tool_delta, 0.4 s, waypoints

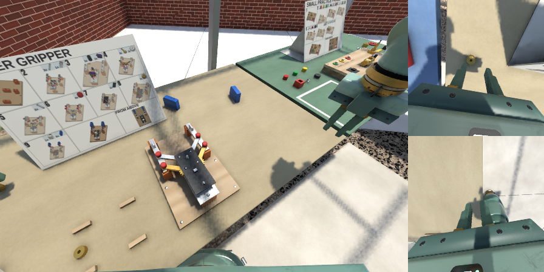R 333 280 248, 0 100 0, 67 0 -75, 19. L -576 379 147, 1 100 0, 85 -1 52, 41. Base. Camera 431, 0 78 62, 100 0 0

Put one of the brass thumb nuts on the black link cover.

R500500500500500500500 L507487511501501500500 B500500500
